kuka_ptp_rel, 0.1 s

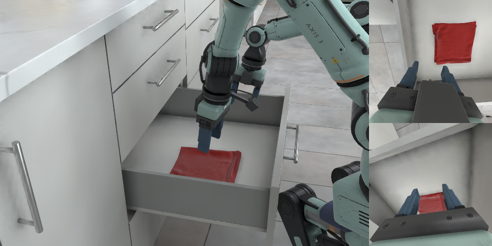R joints -10 65 24 47 -40 62 -100, 520 33 496, 5 19 -98, -76 -63 -16, 58. L joints 36 10 26 124 -49 27 59, 305 296 548, 15 5 -99, 55 -84 4, 60. Torso joints 33. Camera -431 761 1075, 77 -41 -48, -49 -87 -3

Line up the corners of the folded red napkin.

END
